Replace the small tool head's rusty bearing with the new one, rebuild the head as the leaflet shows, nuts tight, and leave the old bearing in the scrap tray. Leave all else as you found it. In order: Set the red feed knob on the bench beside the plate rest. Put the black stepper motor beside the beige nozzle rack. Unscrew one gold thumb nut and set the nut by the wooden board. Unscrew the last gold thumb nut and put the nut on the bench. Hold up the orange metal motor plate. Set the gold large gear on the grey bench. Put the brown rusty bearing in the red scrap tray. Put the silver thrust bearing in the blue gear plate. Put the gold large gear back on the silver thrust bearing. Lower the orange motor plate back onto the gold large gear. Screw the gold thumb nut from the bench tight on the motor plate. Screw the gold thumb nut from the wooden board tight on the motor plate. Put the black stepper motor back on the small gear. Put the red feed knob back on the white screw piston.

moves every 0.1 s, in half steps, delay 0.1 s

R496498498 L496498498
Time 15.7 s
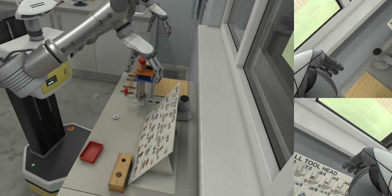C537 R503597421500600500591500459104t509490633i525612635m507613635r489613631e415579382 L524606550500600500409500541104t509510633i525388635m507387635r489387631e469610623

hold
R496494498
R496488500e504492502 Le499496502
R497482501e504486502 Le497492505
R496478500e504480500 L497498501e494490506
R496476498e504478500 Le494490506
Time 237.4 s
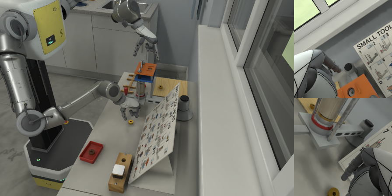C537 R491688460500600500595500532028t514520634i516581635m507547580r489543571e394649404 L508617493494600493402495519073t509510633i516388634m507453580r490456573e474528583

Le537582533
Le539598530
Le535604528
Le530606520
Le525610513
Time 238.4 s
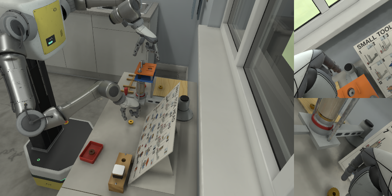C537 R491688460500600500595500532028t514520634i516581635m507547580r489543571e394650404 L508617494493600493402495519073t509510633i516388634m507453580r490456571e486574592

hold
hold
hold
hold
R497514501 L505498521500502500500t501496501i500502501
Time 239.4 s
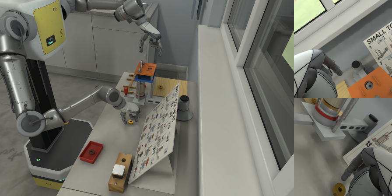C537 R491696460499600500595501532026t514521634i516580635m507547580r489543571e392652406 L514616509494600495403496524054t511497634i517400636m507453580r490456571e484584603

Rt501504500i500495500 L540514600501510498500t502491500i500510500
R497498501t501504500i500495500 L541532594501512498500t502490500i500510500e461510586
Ri500495500 L538554581502512496500t502490500i500510500
Rt501504500i500495500 L537572567502512496500t500499500i500503500
Rt501504500i500495500 L531590548502510496500t500495499i500507499m500500498r500500498
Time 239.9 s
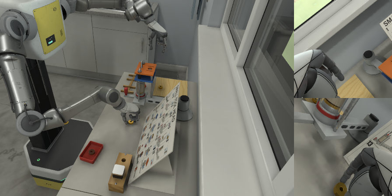C537 R490696460500600500595500532016t515527634i517572636m507547580r489543571e391652406 L524625532496600496406498534032t513482634i517415636m507453580r490456571e474587626

Rt501504500i500495500 L526600532502510496500t500502500i500502500m500501500r500501500
Rt500499500i500498500 L521606520502510496500t500498500i499503500m500500501
Rt500505499i500494498m500500499 L520606513501510498500t500501500i500501500m500500501e489552499
Rt501511497i502489496m500500497r500500497 L519606510501508498500t500493499i500508499m500500499r500499499e488552496
Rt501515496i502486495m500500496 L518606509500508496500t500498500i500501500m500499500r500499500e489556492
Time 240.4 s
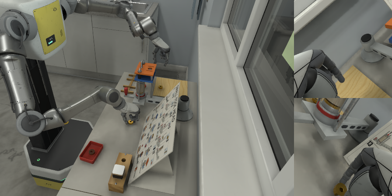C537 R490696460500600500595500532012t515529634i516569635m507547580r489543571e391652406 L532651540497600499410498543029t513481634i516419635m507453580r490457571e469599631

Rt501515496i502487496r500500497 L513602509500508496500t500497500i500503500m500499500
Rt501514496m500500497r500500497 L510596507500508496500t500501501i500496501m500500501
Rt501514496m500500497r500500497 L507588504499508497500
Rt501514496m500500497r500500497 L504580500501508498500t500501500
Rt501514496m500500497r500501497 L501564498501506498500
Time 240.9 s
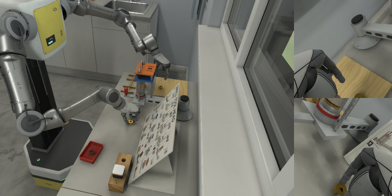C537 R490696460500600500595500532011t515531634i517568635m507547574r489543566e391652406 L535677542499600499413499550027t514479634i516419636m507453580r490456571e466613629

Rt501513497m500500497r500501497 L499546497
Rt501513497m500500497r500501497 L498522499499500497500
Rt501513497m500500497r500501498
Rt501514496m500501497
Rt501514496r500502499
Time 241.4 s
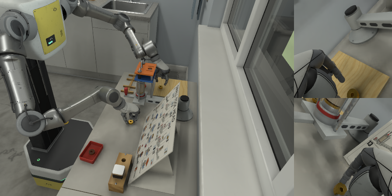C537 R490696460500600500595500532011t515530634i517568635m507547569r489545561e391652406 L536685542500600500414500551027t514479634i516419636m507453580r490456571e464618627

Rt501514496m500501499
Rt501514496
R498498499t501513496 L496498498
Rt501513496
Rt500513496
Rt500514497 L498498499
Rt500514497
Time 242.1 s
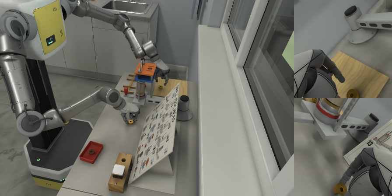C537 R490696460500600500595500532012t515531634i517568635m507548568r489547560e391652406 L535685542500600500414500551027t514479634i516419636m507453580r490456571e464619627

Rt500514497
R498490499501496498500t500514496 L500508500
R498474499501492498500t500514496 L500524500
R498458499500484500500t500514496 L499534502500502500500
R498448499500474500500t500514496 L499536502
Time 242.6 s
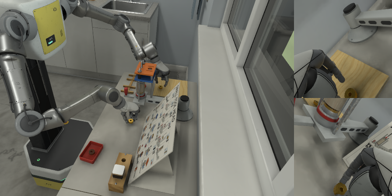C537 R490693460500600500594500535012t515531634i517568635m507548568r489547560e392651405 L536689541500600500414500551027t514479634i516419636m507453580r490456571e464620626

R499444502500468500500t500514496 L499526502t501496500i500505499e501510489
R500442500500464500500t500514496 Lt501495500i500507499
R500440500500462500500t500514496 L497500501i500506500
R500438500502460501500t500514496 Lt501496500i500504500
R501438503502460501500t500514496 Li500504500
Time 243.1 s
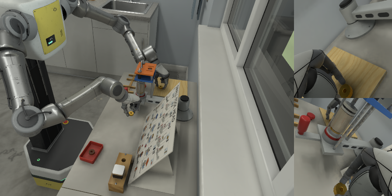C537 R490679460501600499579500562012t515531634i517568635m507548568r489547560e398638395 L536693542500600500415500552019t514475634i517425635m507453580r490456571e463622625

R503440504501462503500t500514496 Lt501497500i500505500
R503440504501462503500t500514496 Lt501497500
R503440504502462501500t500514496 Lt501497500i500505500
R501438503500462500500t500514496 Lt501497500i500505500
R501438503500462500500t500514496 Lt500501500i500501499
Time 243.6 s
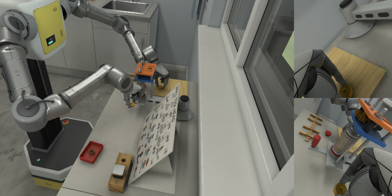C537 R491664461500600500553500585012t515531634i517568635m507548568r489547560e407622389 L536693542500600500415500552013t515471634i517430636m507453580r490456571e463622625

R503438504502462501500t500514496 Lt500495499i500506498m500500499
R503440504502460501500t500514496 Lt501489498i502511497m500500497r500500497
R503440504500460500500t500514496 Lt501485496i502513496m500500496
R503440504499462502500t500514496 Lt501486496r500500497
R503438504499462502500t500514496 Lt501485496i501514496m500500497r500500497
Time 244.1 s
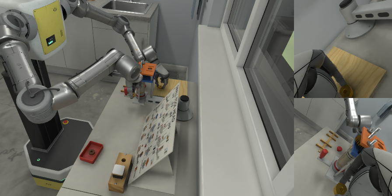C537 R492649461501600500521500598011t515531634i517568635m507548568r489547560e416611389 L536693542500600500415500552011t515470634i517432635m507453577r490456568e463622625

R503438504502460501500t500514496 Lt501486496i502514496m500500497r500500497
R502438505502460501500t500514496 Lt501486496m500500497r499500497
R502440505499462502500t500514496 Lt501486497m500500497r499500497
R502440505499462502500t500514496 Lt501486497m500500497r500499497
R503442506500462500500t500514496 Lt501486497m500500497r500499497
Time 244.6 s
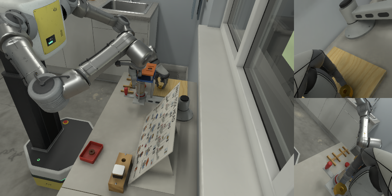C537 R493634462500600500487500599011t515531634i517568635m507548568r489547560e426602393 L536693542500600500415500552011t515470634i517432635m507453573r489456564e463622625

R503448511500462500500t500514496 Lt501486496m500500497
R504454518499462502500t500514496 Lt501486496m500499497r500499498
R507462526499462502500t500514496 Lt501486496r500498499
R508470532500462500500t500514496 Lt501486496
R510478537500462500500t500514496e551472554 Lt501486496m500499499
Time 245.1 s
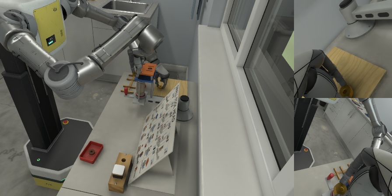C537 R495623467500600501454499589011t515531634i517568635m507548568r489547560e437595401 L536693542500600500415500552011t515470634i517432635m507452568r489454560e463622626

R511484544500462500500t500514496e551460557 Lt501486496
R512488550498462499500t499514496e550456560 Lt501486496
R512492554498462499500t499514496e546454563 Lt501486496
R511496551500464500500t499514496e546456567 Lt501486496
R511500547500466500500t499514496e540462566 Lt501486497
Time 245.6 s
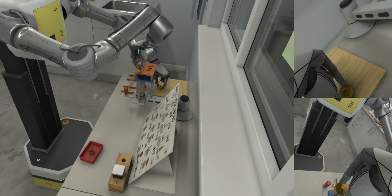C537 R498620479500600500426500568011t515531634i517568635m507548568r489547560e448585415 L536693542500600500415500552012t515470634i517432635m507451568r489453560e463622626

R507504533500470500500t499514496e528474553 Lt501486497
R502508517500478500500t499514496e516484534 Lt501486496
R498510504501488498500t499514496e508492515 Lt501486496
R498504499t499514496 Lt501486496
Rt499514496 Lt501486496
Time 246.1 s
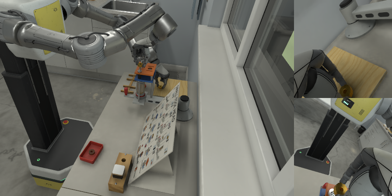C537 R500622485500600500414499552011t515531634i517568635m507548568r489547560e454579425 L536693542500600500415500552012t515470634i517432635m507451568r489453560e463622626

Rt499514496 Lt501486496
Rt499514496 Lt501486496
Rt499514496 Lt501486496
R496500498t499514496 Lt501486496
R495500497t499514496 Lt501486496
Rt499514496 Lt501486496
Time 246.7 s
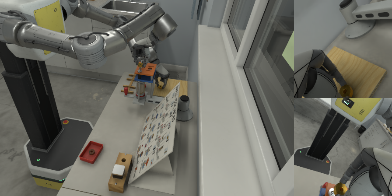C537 R500622485500600501414499552011t515531634i517568635m507548568r489547560e454579425 L536693542500600500415500552012t515470634i517432635m507451568r489453560e463623626

Rt499514496 Lt501486496
R496498498t499514496 Lt501486496
Rt499514496 Lt501486496
Rt499514496 Lt501486496
R496502500t499514496 Lt501486496
R496506500t499514496e503490504 Lt501486496
R496508500498498499500t499514496e504486505 Lt501486496
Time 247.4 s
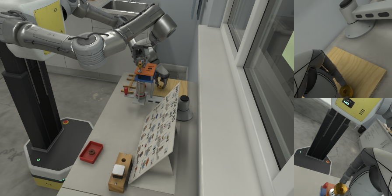C537 R500623485500600501414499552011t515531634i517568635m507548568r489547560e454579425 L536693542500600500415500552012t515470634i517432635m507451568r489453560e463623626

R496506500t499514496e503486506 Lt501486496
R496508500t499514496 Lt501486496
R496508498t499514496 Lt501486496
R496508498t499514496 Lt501486497
R498508499t499514496 Lt501486497
